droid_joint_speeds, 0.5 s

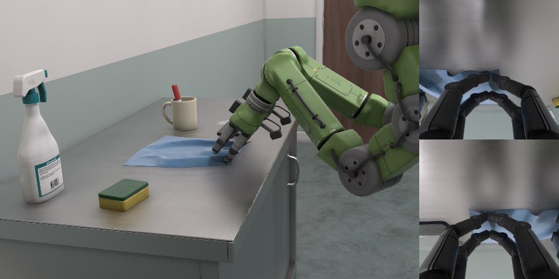R joints -40 20 37 64 148 104 55, 566 224 24, 43 39 -82, -68 73 -1, 0, tips 18 -7 145, 18 3 143, -18 5 144, -18 -6 144. L joints 6 -35 69 96 116 123 75, 469 327 23, 42 39 -82, -68 73 0, 0, tips 18 10 144, 18 -7 143, -18 -6 143, -18 6 143. Torso joints 633. Camera -566 916 400, 85 -45 -27, -48 -88 -4

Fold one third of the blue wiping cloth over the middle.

[0.00, 0.05, 0.04, -0.03, -0.04, 0.08, -0.04, 1.00, 0.000, -0.010, 0.007, 0.000, 0.015, 0.009, 0.000, 0.014, 0.009, 0.000, -0.014, 0.009, 0.02, 0.01, 0.11, -0.04, -0.06, 0.11, -0.11, 1.00, -0.001, 0.006, 0.004, 0.000, -0.010, 0.007, 0.000, -0.008, 0.006, 0.000, 0.010, 0.006, 0.000]
